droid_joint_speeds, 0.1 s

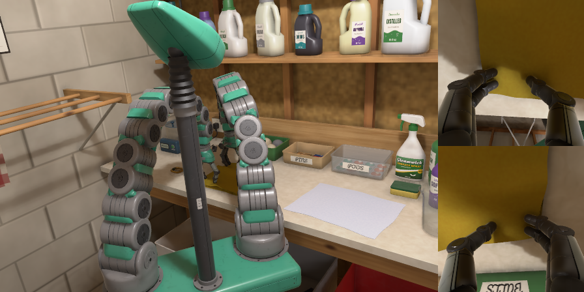R joints 19 11 -7 21 14 22 -51, 624 -322 23, 1 1 -100, 83 56 1, 46, tips 0 -33 146, 12 30 146, -12 30 146. L joints -38 11 -1 21 2 20 73, 520 -170 24, 6 -4 -100, -83 -56 -2, 47, tips 0 34 146, 12 -30 147, -12 -29 147. Camera -921 160 701, 91 -25 -34, -30 -95 -10

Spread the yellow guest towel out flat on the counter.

[-0.04, 0.10, -0.07, -0.16, 0.04, 0.09, 0.26, 0.63, 0.000, 0.008, -0.013, 0.000, 0.000, 0.000, 0.000, 0.000, 0.000, 0.18, 0.05, 0.08, -0.07, -0.12, 0.05, -0.21, 0.63, 0.000, 0.000, 0.000, 0.000, 0.000, 0.000, 0.000, -0.013, -0.008]
